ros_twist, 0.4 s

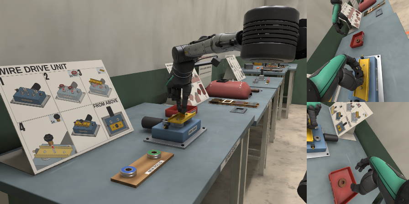R 680 -37 140, 0 0 -100, 67 74 0, 46, tips 15 16 125, 24 78 126, 6 77 126, -10 41 66, -21 39 59. L 522 213 102, 0 1 -100, -64 77 1, 24, tips 15 -28 124, 24 -66 125, 5 -67 124, -10 -42 56, -21 -41 51. Base. Camera 57 1016 319, 58 -79 -20, -80 -59 0

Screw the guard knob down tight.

right_twist: {linear: {x: 0.000, y: 0.000, z: 0.000}, angular: {x: 0.00, y: 0.00, z: 0.00}}
right_gripper: {position: 0.047}
right_thumb: {thumb_x: 0.000, thumb_y: 0.000, thumb_z: 0.000}
right_index: {index_x: 0.000, index_y: 0.000, index_z: 0.000}
right_middle: {middle_x: 0.000, middle_y: 0.000, middle_z: 0.000}
right_ring: {ring_x: 0.000, ring_y: 0.000, ring_z: 0.000}
right_little: {little_x: 0.000, little_y: 0.000, little_z: 0.000}
left_twist: {linear: {x: 0.002, y: 0.001, z: 0.000}, angular: {x: 0.01, y: -0.01, z: -1.93}}
left_gripper: {position: 0.008}
left_thumb: {thumb_x: 0.002, thumb_y: -0.014, thumb_z: -0.008}
left_index: {index_x: -0.002, index_y: 0.008, index_z: -0.003}
left_middle: {middle_x: 0.000, middle_y: 0.007, middle_z: -0.002}
left_ring: {ring_x: 0.001, ring_y: -0.004, ring_z: -0.002}
left_little: {little_x: 0.000, little_y: 0.000, little_z: 0.000}
cmd_vel: {linear: {x: 0.000, y: 0.000}, angular: {z: 0.000}}
